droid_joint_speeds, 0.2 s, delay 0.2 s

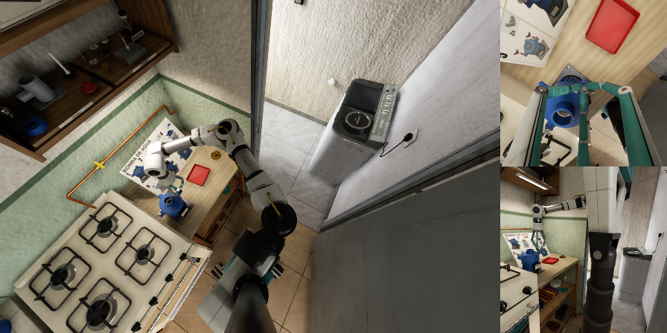R joints 91 30 -108 79 -86 73 31, 574 -98 965, 0 0 -100, -96 -29 0, 11, tips 0 -10 199, 11 7 199, -12 7 199. Torso joints 478. Base. Camera 20 -58 1983, 28 -36 -89, -78 -62 0

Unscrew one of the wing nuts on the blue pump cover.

[0.01, 0.02, -0.01, 0.02, 0.00, -0.01, -1.64, 1.00, 0.000, 0.000, 0.000, 0.000, 0.000, 0.000, 0.000, 0.000, 0.000, -0.001, 0.000, 0.000, 0.00]
